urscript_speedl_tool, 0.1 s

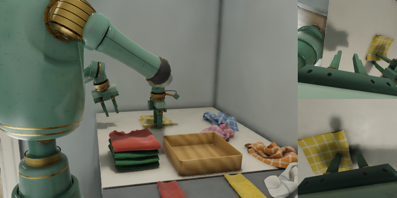R 44 408 1191, 1 100 6, 28 5 -96, 44. L -166 349 1179, 27 95 17, 93 -30 22, 36. Base. Camera 1222, 0 24 97, 100 -1 0

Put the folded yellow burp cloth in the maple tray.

speedl(in_tool([0.007, -0.003, 0.001, 0.04, 0.00, 0.00]), a=5) # right
rq_move(164) # right
speedl(in_tool([0.000, 0.000, 0.000, 0.00, 0.00, 0.00]), a=5) # left
rq_move(172) # left
set_base([0.000, 0.000, 0.00])
